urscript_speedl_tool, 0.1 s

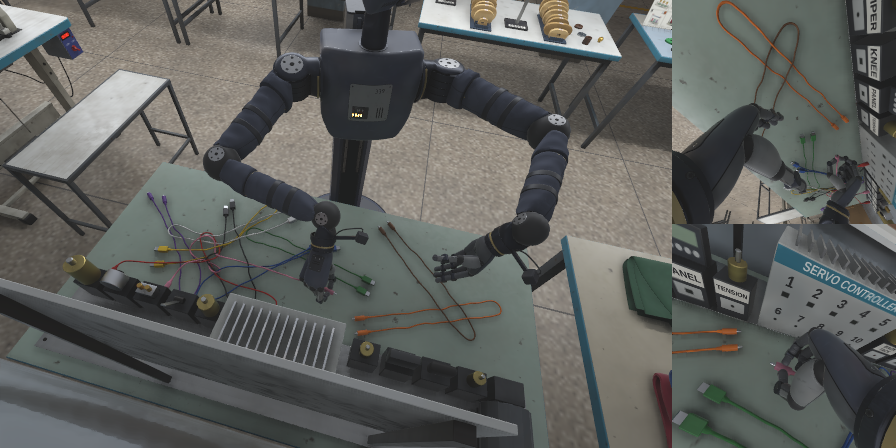R 23 815 338, 23 97 -11, -42 0 -91, 1, tips 18 34 107, 18 55 109, 7 46 62, -10 43 55, -22 42 50. L 297 709 365, -94 34 0, -34 -94 0, 96, tips 15 12 123, 21 -106 124, 4 -106 125, -13 -107 122, -28 -104 102. Base. Camera 862, 4 82 57, 100 -5 0

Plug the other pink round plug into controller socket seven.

speedl(in_tool([0.014, 0.005, 0.004, 0.01, 0.01, 0.04]), a=5) # right
rq_move(255) # right
set_thumb([0.003, 0.014, -0.006]) # right
set_index([0.007, -0.015, -0.006]) # right
set_middle([0.000, 0.000, 0.000]) # right
set_ring([0.000, 0.000, 0.000]) # right
set_little([0.000, 0.000, 0.000]) # right
speedl(in_tool([0.000, 0.000, 0.000, 0.00, 0.00, 0.00]), a=5) # left
rq_move(0) # left
set_thumb([0.000, 0.000, 0.000]) # left
set_index([0.000, 0.000, 0.000]) # left
set_middle([0.000, 0.000, 0.000]) # left
set_ring([0.000, 0.000, 0.000]) # left
set_little([0.000, 0.000, 0.000]) # left
set_base([0.000, 0.000, 0.00])
